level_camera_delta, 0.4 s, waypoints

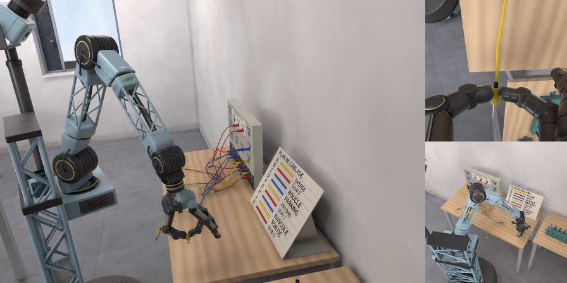R -133 722 970, 14 99 -9, 98 -12 15, 6, tips 0 -16 158, 30 96 176, 0 13 161, -30 96 176. Base. Camera 888, -3 37 93, 100 7 0

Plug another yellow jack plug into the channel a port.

R500500500500500500494t500513491i500500500m500480487r500500500 B500500500
